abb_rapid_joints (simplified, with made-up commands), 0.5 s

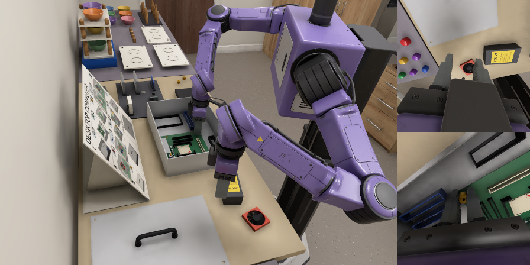R joints 85 14 68 102 -77 -81 111, 378 19 27, 0 0 -100, -6 100 0, 16. L joints 138 130 51 140 -50 -146 71, 280 420 170, 0 0 -100, -7 -100 0, 40. Torso joints 785. Base. Camera 329 928 740, 4 -78 -62, -99 -11 8
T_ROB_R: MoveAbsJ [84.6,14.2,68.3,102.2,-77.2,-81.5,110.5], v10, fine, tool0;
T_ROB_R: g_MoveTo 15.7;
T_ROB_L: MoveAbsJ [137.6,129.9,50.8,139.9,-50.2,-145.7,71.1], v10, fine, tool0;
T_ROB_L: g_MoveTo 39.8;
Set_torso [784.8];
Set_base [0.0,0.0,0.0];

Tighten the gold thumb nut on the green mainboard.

T_ROB_R: MoveAbsJ [87.7,13.2,65.4,102.3,-76.0,-77.8,153.5], v30, fine, tool0;
T_ROB_R: g_MoveTo 0.0;
T_ROB_L: MoveAbsJ [137.6,130.0,50.8,140.0,-50.2,-145.7,71.1], v10, fine, tool0;
Set_base [0.2,0.0,0.0];
